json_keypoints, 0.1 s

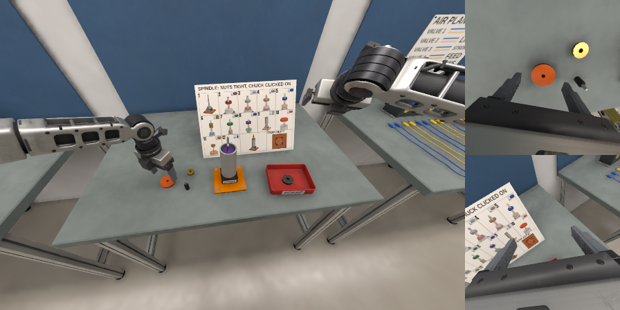R 548 -278 285, 73 -23 -65, -30 -95 0, 110. L 468 253 51, 0 0 -100, -39 -92 1, 82. Base. Head 0 46. Camera 121 0 511, 70 0 -72, 0 -100 0
{"right": {"points": [460.4, -250.5, 362.5, 567.2, -216.0, 284.9, 528.4, -339.9, 285.1]}, "left": {"points": [467.8, 253.6, 170.9, 447.4, 206.2, 51.2, 487.7, 299.9, 50.7]}, "base": [0.0, 0.0, 0.000], "head": [-0.001, 0.802]}

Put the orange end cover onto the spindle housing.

{"right": {"points": [460.5, -250.4, 362.5, 567.3, -215.8, 284.9, 528.5, -339.9, 285.1]}, "left": {"points": [466.3, 252.7, 165.5, 446.0, 205.3, 45.7, 486.4, 299.0, 45.3]}, "head": [-0.002, 0.801]}
